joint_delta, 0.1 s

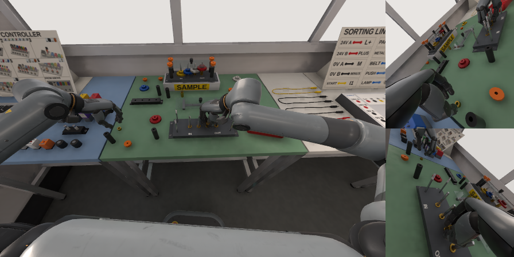R joints 56 65 -60 134 59 -60 38, 484 -38 840, -1 0 -100, 69 72 -1, 7, tips 17 35 123, 24 57 125, 6 60 124, -14 43 57. L joints -22 77 24 133 82 -63 3, 457 348 853, 0 0 -100, -88 47 0, 21, tips 17 -28 123, 25 -65 124, 6 -65 125, -13 -40 66. Torso joints 503. Base. Camera 126 5 1251, 62 4 -78, 6 -100 0

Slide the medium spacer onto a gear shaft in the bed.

R500500500499499500500501t500499500i500501500m500501500r500500500 L500500500500500500500501t500500500i500500500r500500500 B500500500
